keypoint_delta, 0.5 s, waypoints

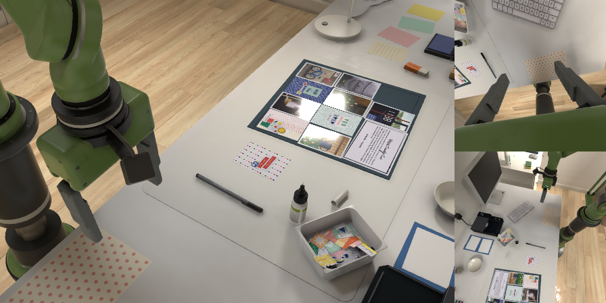R -122 417 346, 5 100 4, -59 6 -80, 90. Camera 683, 0 69 72, 100 0 0

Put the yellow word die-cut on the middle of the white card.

R576540495540470509546509551
